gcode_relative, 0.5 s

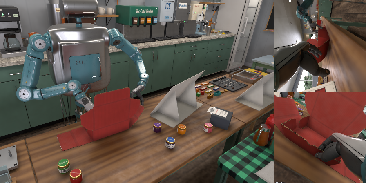R 332 -43 47, 1 27 -96, 100 4 2, 0, tips 15 39 124, 20 51 125, 4 51 124. L 348 270 60, 73 -18 -66, -4 95 -30, 61, tips 15 -9 125, 21 -85 126, 4 -85 125. Base. Camera 1282 -382 706, -74 51 -44, 55 83 4

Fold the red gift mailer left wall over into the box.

T2 G91 G1 X11.6 Y-32.7 Z30.6 A-7.4 B5.6 C-3.1 S61.3
